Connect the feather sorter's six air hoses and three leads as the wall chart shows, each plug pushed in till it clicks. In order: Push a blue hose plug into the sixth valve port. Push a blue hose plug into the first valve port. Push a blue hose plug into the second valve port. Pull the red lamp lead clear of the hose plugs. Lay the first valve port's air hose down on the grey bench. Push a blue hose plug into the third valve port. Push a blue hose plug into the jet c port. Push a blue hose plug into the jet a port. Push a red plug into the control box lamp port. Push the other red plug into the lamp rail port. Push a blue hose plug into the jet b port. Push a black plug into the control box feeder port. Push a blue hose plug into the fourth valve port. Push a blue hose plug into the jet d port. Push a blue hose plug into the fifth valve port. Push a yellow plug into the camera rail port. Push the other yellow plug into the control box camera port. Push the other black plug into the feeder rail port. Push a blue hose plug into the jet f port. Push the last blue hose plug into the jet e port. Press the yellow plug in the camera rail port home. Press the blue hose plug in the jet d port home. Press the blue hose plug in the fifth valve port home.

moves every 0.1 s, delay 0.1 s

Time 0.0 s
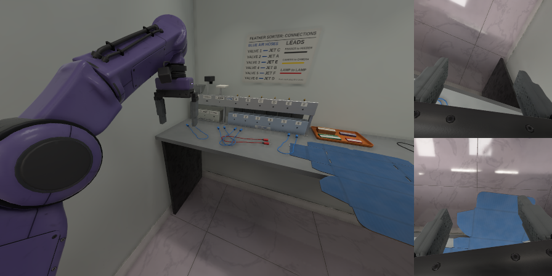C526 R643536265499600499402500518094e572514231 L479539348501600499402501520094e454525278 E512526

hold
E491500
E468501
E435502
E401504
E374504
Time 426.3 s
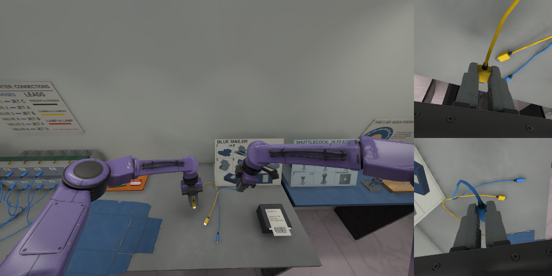C538 R537635331486599501492500400013e603545280 L485666328507595471597500523017e423577298 E500538

R496482501500509500500e497490496 L488464518502478501500
R496482500500509499500 L488465517502478502500
R497482500500510499500 L489465516502478502500
R497480500500510499500 L490465514502478502500
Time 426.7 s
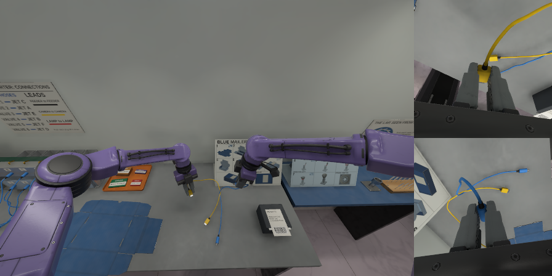C538 R536629331486599502480499402013e602541279 L481653335513596476587500550017e417569295 E500538

R498480500499510499500 L489466512502478501500
R497479500499510499500 L489466509502478501500
R497478500499510499500 L488466508502478501500
R497477500500510499500e497490493 L489465504502478502500e488478487
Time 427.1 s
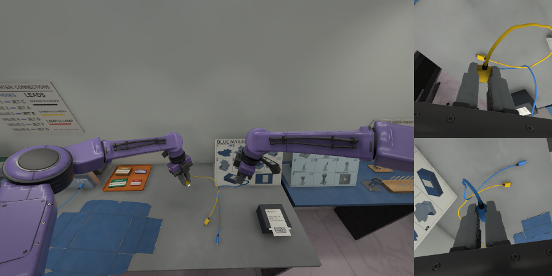C538 R535621331488599503468499405013e599536276 L477640340517597483569500572017e412560291 E500538

R497477499500509499500 L490465501501479502500
R497477499500509499500 L489465498501479503500
R497477500499509499500 L487465498501478503500
R497477500499510499500 L484466499501478503500
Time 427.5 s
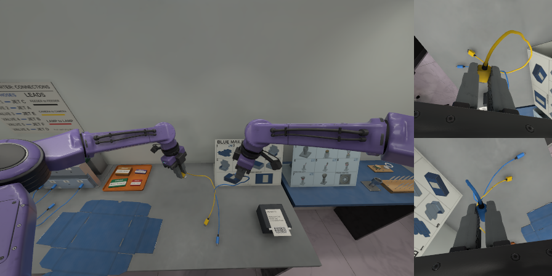C538 R534613331490599504457500410013e598532273 L473627341519598490547500588017e408552286 E500538

R497478500499510499500 L483467499501478503500
R497477500500510499500 L483468498500479504500
R498477501500509500500 L484467498500478504500e495480483
R499476501499509500500 L485467497500478504500
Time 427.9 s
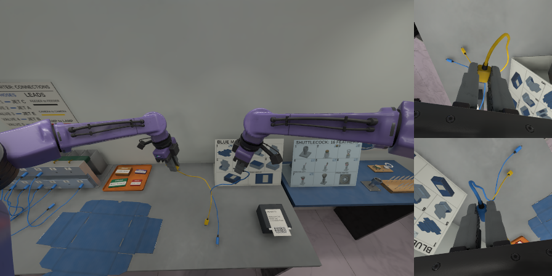C538 R533605331492600505446500416013e595527271 L467615340517599497520499598017e405543279 E500538

R500476501499509499500 L485467497500478504500
R499477501499510499500 L484468497499479503500
R498477500500510499500 L483469497499479503500
R499477499499510499500 L483470497499478503500
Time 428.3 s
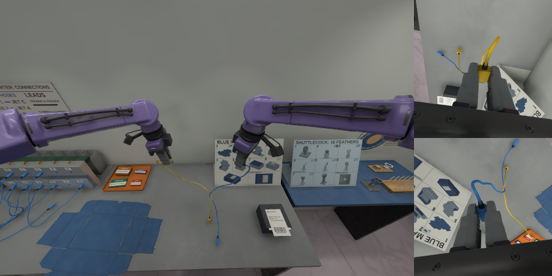C538 R533596331493600505436499423013e592524268 L462603339513599501492500600017e404536272 E500538

R500477499499510499500e495494493 L484470497499478503500
R500477500499510500500 L485470497499478502500
R500477500500510500500 L486470497499478502500
R500477500499509499500 L485470497499478502500
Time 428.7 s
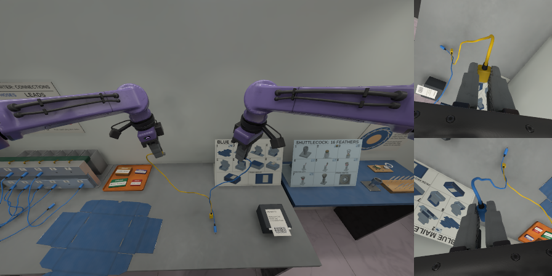C538 R533588331494600505427499432013e590521265 L456592338509600503465500594017e404530266 E500538

R500478499499509499500 L484470496499478502500e503488485
R500478498499510499500 L484470495499478501500
R501477498499510499500 L484471494499478501500
R502476497499510499500 L484471494499478501500
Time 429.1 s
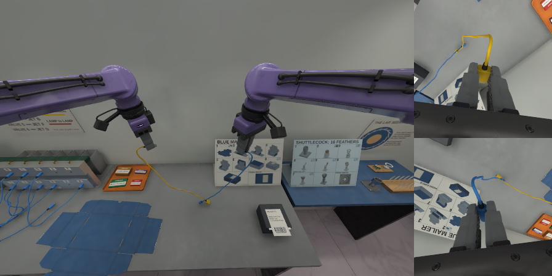C538 R533579331496600505419499441013e587518262 L450581337506600504440500580017e406525260 E500538

R503477497499509500500 L485472494499478502500
R503477496499510500500 L485472494498478501500
R502477497499510500500 L486473494498479501500
R501477497499510499500 L486473494498479501500
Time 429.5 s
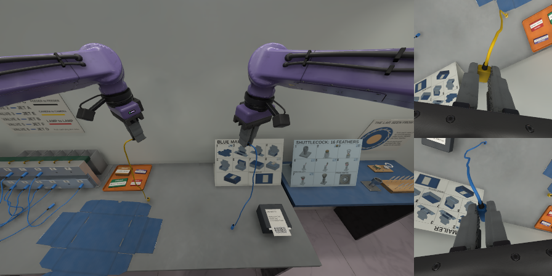C538 R534571330497600504412499452013e584515259 L444571335504600504420500560017e408520254 E500538

R500477497499509499500e493496495 L485473493498478501500
R501477496499509499500e497498498 L485473493499478501500
R502478496499509500500e501500500 L487474493499479501500
R502481496499509500500 L489477494499481501500
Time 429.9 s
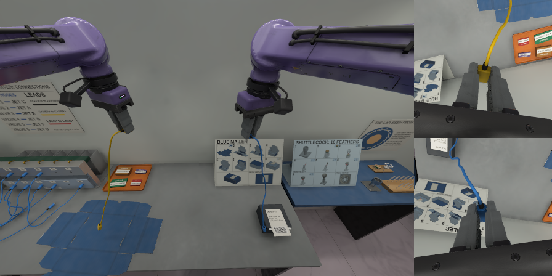C538 R534562328498600503407500463013e582514257 L439561333502600503407501536017e413516250 E500538

R502484496499507500500 L490481495499484501500
R501488497499506499500e498499499 L492486496499487500500
R500491498500504500500 L493490496499491500500
R500495499 L495494498499495500500
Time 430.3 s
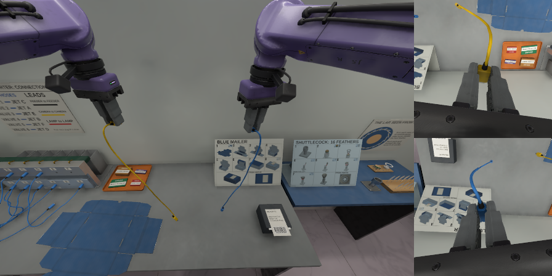C538 R535556327498600502404499472013e581513256 L435553331501600503401500515017e416514248 E500538

R501498500500501500500 L498497499
hold
hold
hold
